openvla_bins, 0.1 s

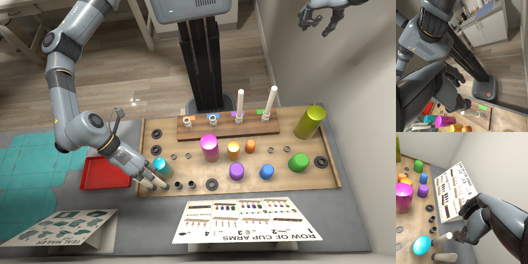R -167 114 681, 15 42 90, 75 54 -38, 40, tips 16 19 123, 26 75 124, 6 75 124, -13 40 66. L 353 -311 627, 14 44 89, 70 59 -40, 42, tips 17 -17 124, 26 -76 125, 6 -76 125, -13 -41 67. Base. Camera 948, -14 -43 -89

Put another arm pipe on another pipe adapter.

128 134 137 129 131 131 107 128 128 128 128 128 128 128 128 128 128 128 128 128 128 128 128 128 128 113 128 128 128 128 128 128 128 128 128 128 128 128 128 128 128
